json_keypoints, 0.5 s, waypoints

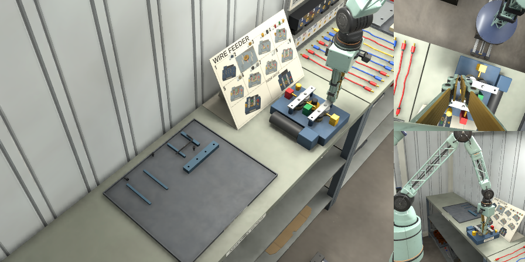R 609 -278 891, -1 0 -100, -16 99 0, 8. Base. Camera 122 929 2099, 46 -46 -76, -73 -69 -3
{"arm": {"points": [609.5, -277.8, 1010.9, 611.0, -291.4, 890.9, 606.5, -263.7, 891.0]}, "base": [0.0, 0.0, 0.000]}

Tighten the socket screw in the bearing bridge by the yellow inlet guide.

{"arm": {"points": [608.8, -277.3, 1011.9, 612.3, -298.9, 892.0, 605.2, -256.4, 891.9]}, "base": [-0.5, 0.0, 0.000]}
